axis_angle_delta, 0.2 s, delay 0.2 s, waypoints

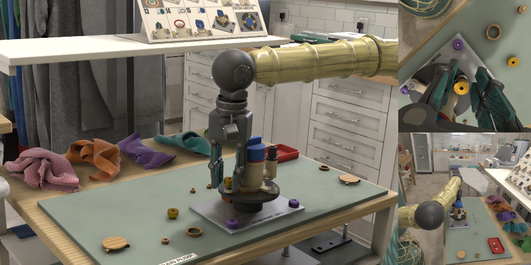R 614 -155 109, 0 0 -100, 92 40 0, 32. Camera -42 660 533, 64 -71 -30, -73 -68 3

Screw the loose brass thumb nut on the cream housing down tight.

position: -0.4 -0.3 0.0; rotation: 0.00 0.00 1.00 17.5
